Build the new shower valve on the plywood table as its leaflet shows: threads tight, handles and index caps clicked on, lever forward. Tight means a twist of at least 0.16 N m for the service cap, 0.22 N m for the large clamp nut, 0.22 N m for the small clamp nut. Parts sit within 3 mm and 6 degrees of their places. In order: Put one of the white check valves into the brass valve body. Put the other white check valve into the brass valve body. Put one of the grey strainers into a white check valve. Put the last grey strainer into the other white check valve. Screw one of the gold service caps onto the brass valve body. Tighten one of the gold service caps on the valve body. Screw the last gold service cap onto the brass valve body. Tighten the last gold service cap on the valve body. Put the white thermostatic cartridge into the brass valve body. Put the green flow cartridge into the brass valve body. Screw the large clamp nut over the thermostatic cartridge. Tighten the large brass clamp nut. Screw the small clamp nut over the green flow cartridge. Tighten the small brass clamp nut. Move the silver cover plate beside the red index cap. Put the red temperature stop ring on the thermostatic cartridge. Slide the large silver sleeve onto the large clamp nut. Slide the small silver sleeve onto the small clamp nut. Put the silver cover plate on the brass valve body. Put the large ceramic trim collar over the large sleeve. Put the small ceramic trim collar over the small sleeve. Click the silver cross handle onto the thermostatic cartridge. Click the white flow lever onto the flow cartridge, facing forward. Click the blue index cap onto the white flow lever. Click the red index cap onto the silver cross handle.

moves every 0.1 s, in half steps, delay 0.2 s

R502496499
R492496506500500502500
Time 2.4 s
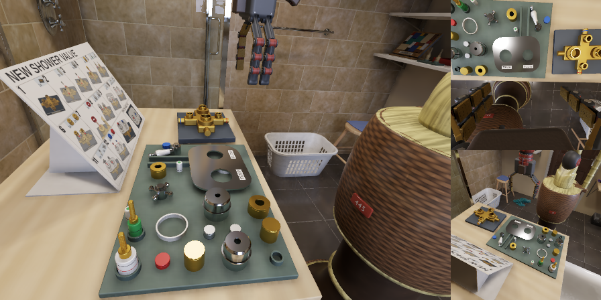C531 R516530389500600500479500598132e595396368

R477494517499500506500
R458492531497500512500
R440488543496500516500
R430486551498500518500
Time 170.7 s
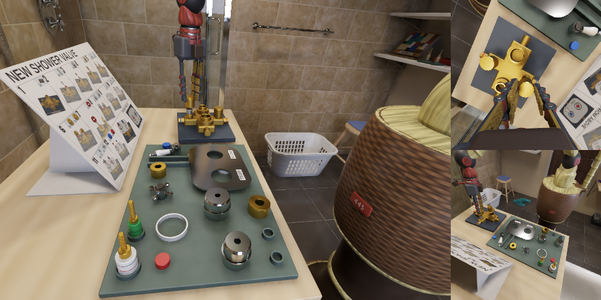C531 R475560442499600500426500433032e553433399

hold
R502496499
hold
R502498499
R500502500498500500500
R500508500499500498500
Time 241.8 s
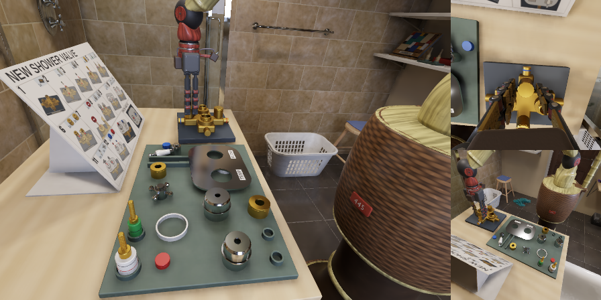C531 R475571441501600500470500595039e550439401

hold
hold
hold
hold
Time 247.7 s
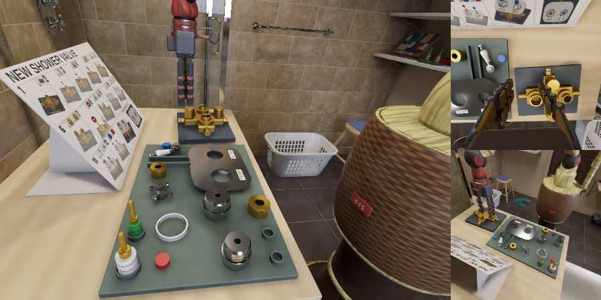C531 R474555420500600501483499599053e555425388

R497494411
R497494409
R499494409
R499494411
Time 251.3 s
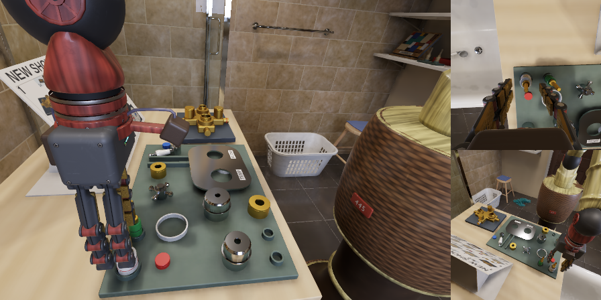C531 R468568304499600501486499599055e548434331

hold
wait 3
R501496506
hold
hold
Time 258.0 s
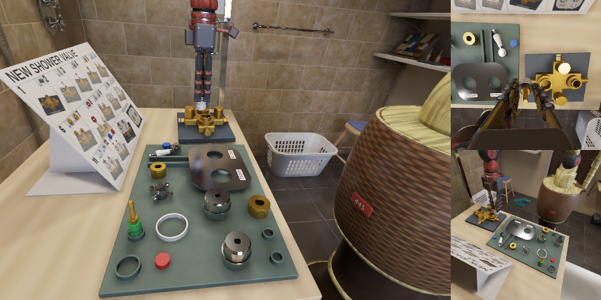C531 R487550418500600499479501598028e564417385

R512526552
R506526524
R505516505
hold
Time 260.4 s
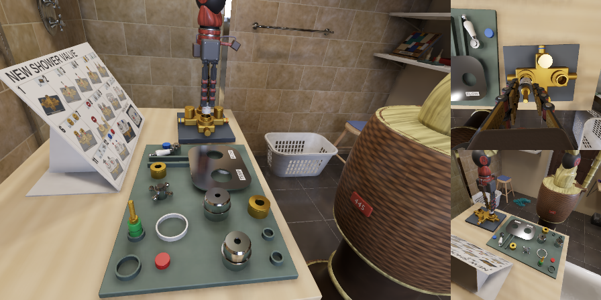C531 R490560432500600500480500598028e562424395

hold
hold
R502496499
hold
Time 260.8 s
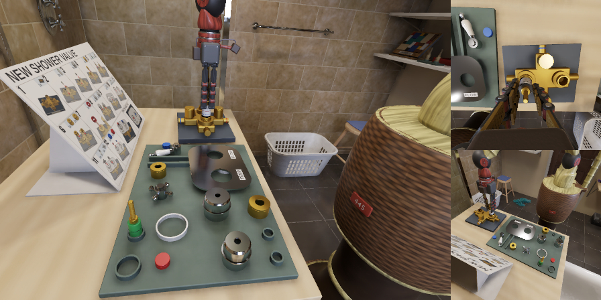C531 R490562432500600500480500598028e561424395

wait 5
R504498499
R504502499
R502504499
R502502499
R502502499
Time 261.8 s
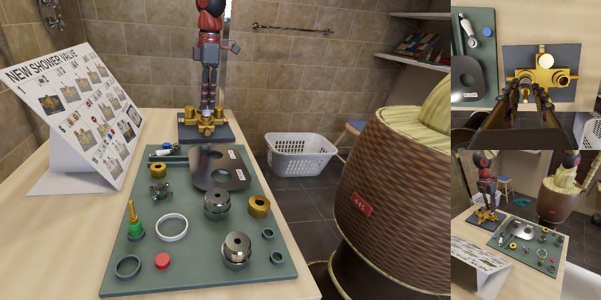C531 R490563432500600500480500598028e561425395

R502502499
R502504499
R502502499
R502502499
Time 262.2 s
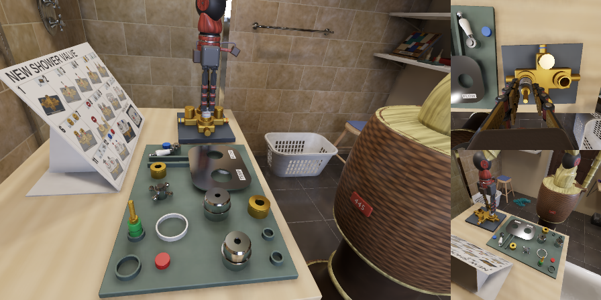C531 R490564432500600500480500598028e560426395

R502502499
R502504499
R502504499
R502504499
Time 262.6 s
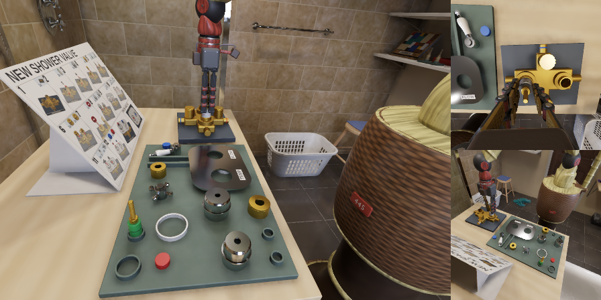C531 R490565432500600500480500598028e560426396

R502502499
R503502497
R503502497
R502502499
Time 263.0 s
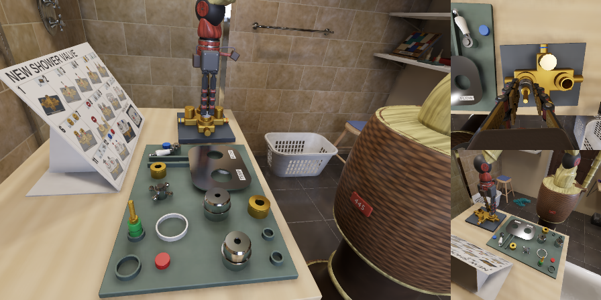C531 R490567432500600500480500598028e559427396

R502502499
R502502499
R502502499
R502500499
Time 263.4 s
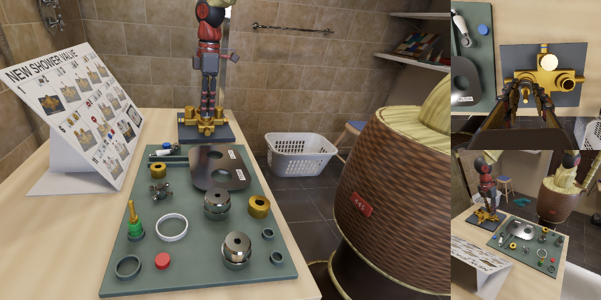C531 R490568432500600500479500598028e559428396

R502498499
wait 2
R502498499500500500515
R502498499500500500510
hold
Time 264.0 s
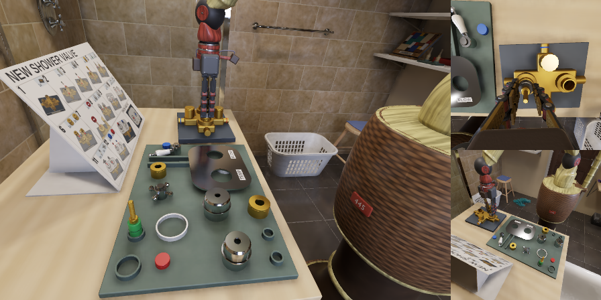C531 R490569432500600500480500598028e558428396

hold
hold
hold
hold
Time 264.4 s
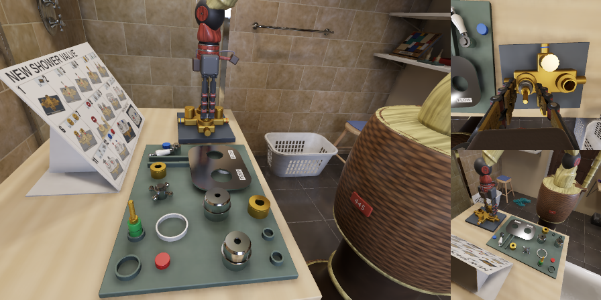C531 R490569432500600500480500598040e558429396

hold
R502478499
R504456499
R502430499
R503418497
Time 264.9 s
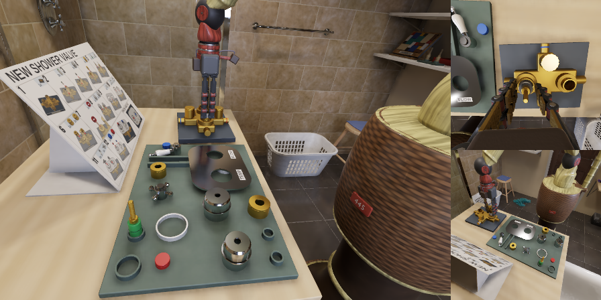C531 R490567432500600500479500598038e560426395

R502414492
R501424486500500500500
R494446466
R489470444500500500503
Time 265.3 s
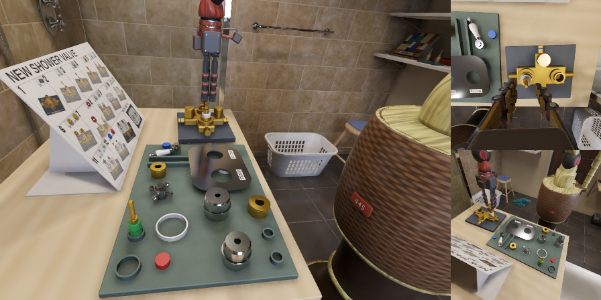C531 R490552432500600500480500598038e565419393

R485488426500502500503
R485498418500502500503
R486502414498502500503
R483500416498500500503
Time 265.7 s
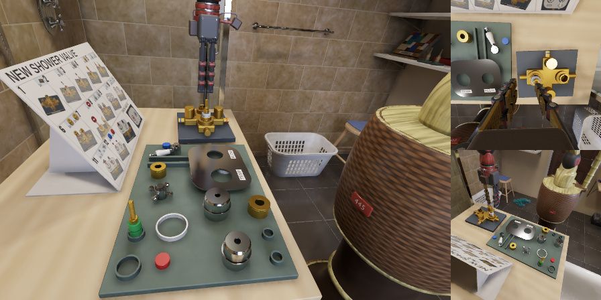C531 R488545421499600500480499598038e567415386

R481500415500500500495
R482502413500502500500
R482502411
R484502414498502501505
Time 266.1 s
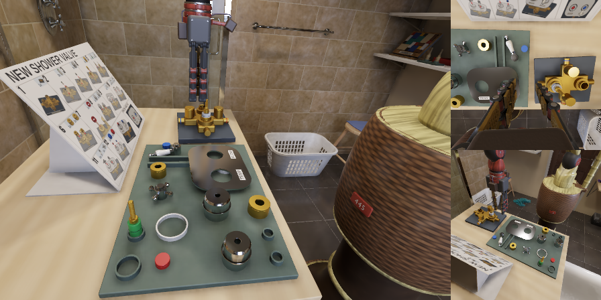C531 R484546403500600501481499598041e565414378

R486502414
R484502414
R484502414
R482500411500502500500
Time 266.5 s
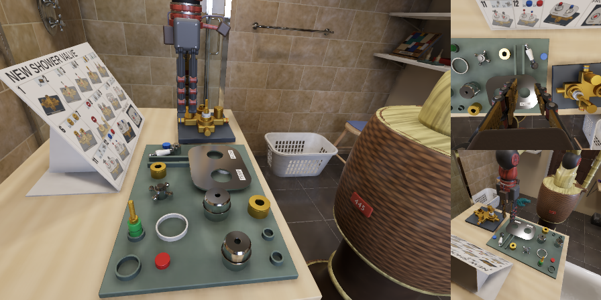C531 R480547384500600500482499598036e563414370

R484500414
R484502414498502501503
R483504416498502501503
R483502416500502502503
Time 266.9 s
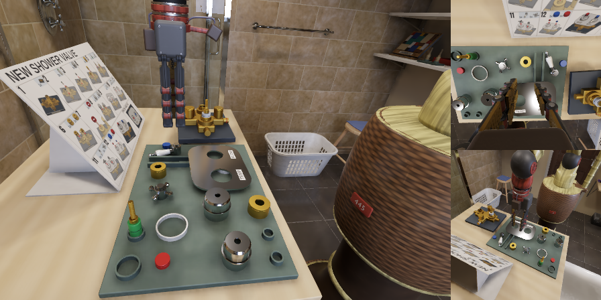C531 R475548363500600501483499599036e559416359

R484502414500502500503
R484504414498502500503
R483506416498500501495
R483506418498500501500
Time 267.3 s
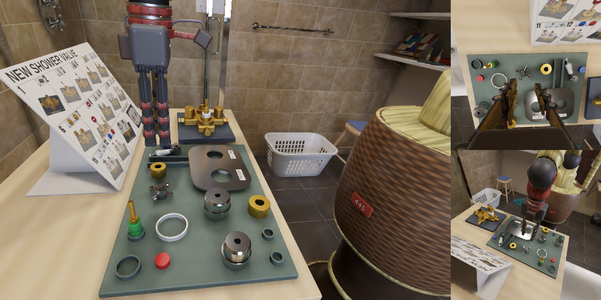C531 R471550344500600501485499599039e556419350

R486518421
R489532427498500500505
R492552449
R495562470500500502500
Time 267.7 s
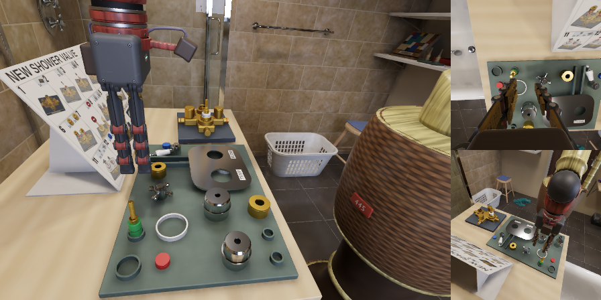C531 R467552328500600501485499599035e553423344

R500558490
R504542501
R503520505
hold
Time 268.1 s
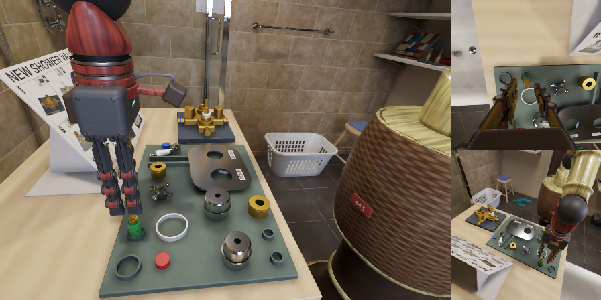C531 R466566320500600501485499599034e547432339

hold
hold
hold
hold
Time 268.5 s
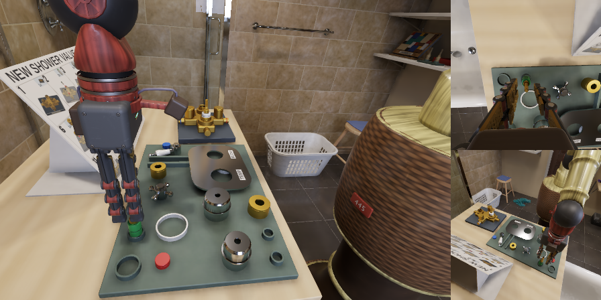C531 R466568320499600501485499599034e547432339

hold
hold
hold
R503498505
R502498507
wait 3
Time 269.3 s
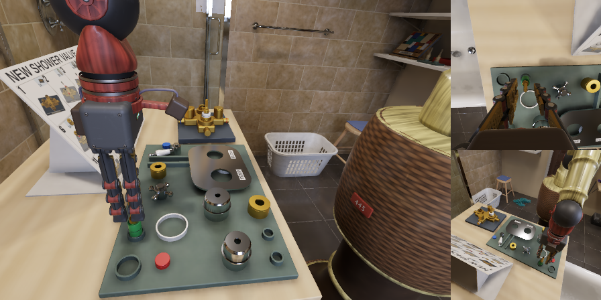C531 R466568321499600501485499599034e547432339

R501504502498500500503
R502514500
R500526502
R500532500
R500528502500502500496
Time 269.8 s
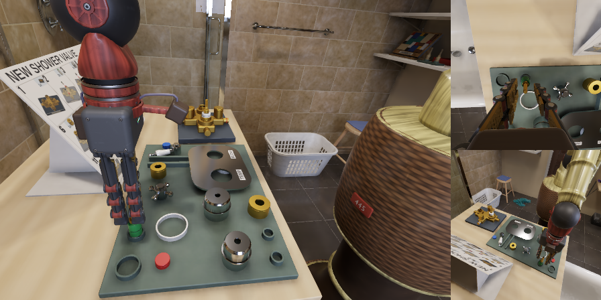C531 R466571321500600500485500599034e546433339

R502518500
R501506502
hold
R501496502500500500505
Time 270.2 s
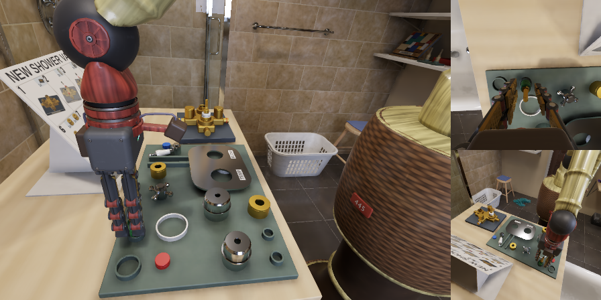C531 R466577320500600500486500599037e543438338

hold
hold
hold
hold
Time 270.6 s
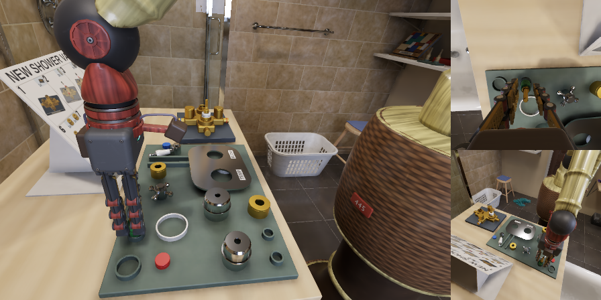C531 R466577320500600500486500599032e543438338

hold
hold
R503496503500500500483
hold
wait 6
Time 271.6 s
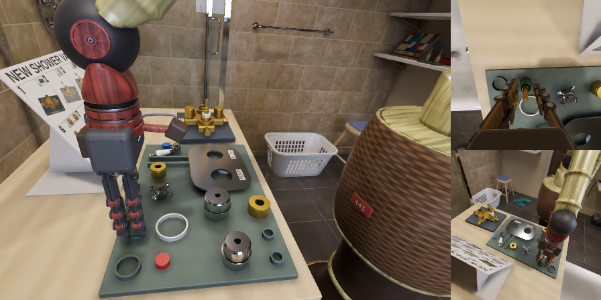C531 R466577320500600500486500599032e543438338

hold
hold
hold
hold
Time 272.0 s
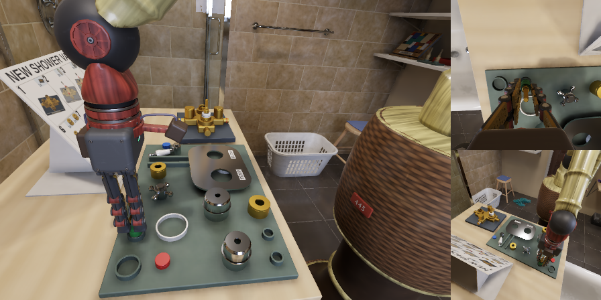C531 R466577320500600500486500599020e543438338

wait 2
R501478502
R501456502
R501430502
R503416503
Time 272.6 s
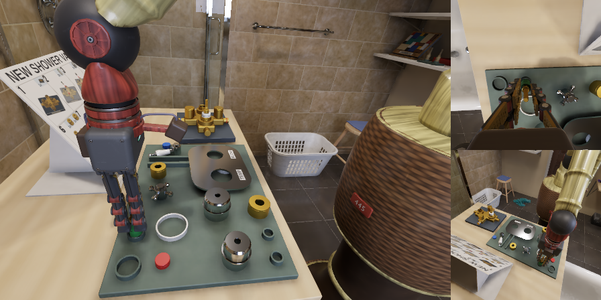C531 R466574320500600500486500599020e545435339

R501408502
R503410505
R502418511
R503430523
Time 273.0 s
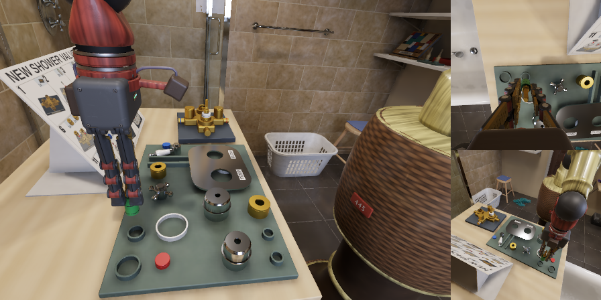C531 R466557321500600500486500599020e551425340

R507452547498498500500
R510472568
R513488583
R512492587
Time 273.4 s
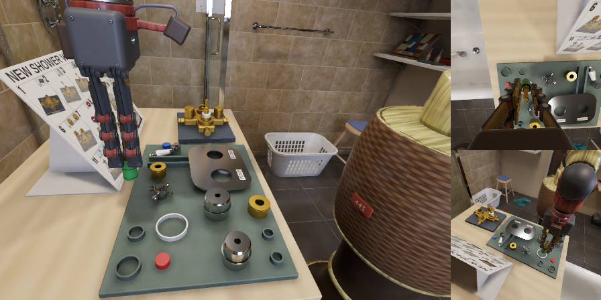C531 R467545326500600500485500599020e555420344

R511494589502498500500
R511496589
R513496590
R514494588
